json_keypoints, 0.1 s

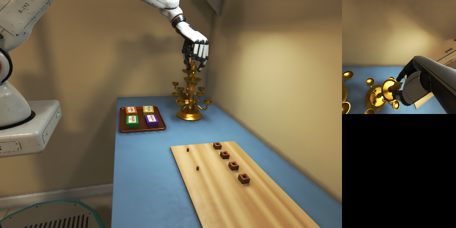R 771 155 248, 0 -1 -100, 71 -71 1, 16, tips 20 40 176, 23 92 178, 9 63 98, -14 59 88, -31 58 80. Base. Camera 393 -678 392, 29 87 -39, 95 -30 5
{"arm": {"points": [771.0, 156.6, 367.6, 758.4, 167.9, 247.4, 784.1, 142.2, 247.8], "thumb": [20.0, 39.9, 176.5], "index": [23.4, 91.6, 177.7], "middle": [9.1, 63.4, 98.3], "ring": [-14.2, 58.8, 88.0], "little": [-30.6, 57.5, 79.8]}, "base": [0.0, 0.0, 0.000]}

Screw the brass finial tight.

{"arm": {"points": [770.9, 156.4, 367.4, 760.8, 165.1, 247.3, 781.4, 144.5, 247.5], "thumb": [4.1, 46.0, 176.6], "index": [38.4, 86.0, 177.9], "middle": [9.0, 63.3, 97.5], "ring": [-14.3, 59.2, 87.5], "little": [-30.3, 57.0, 79.5]}, "base": [0.0, 0.1, 0.000]}
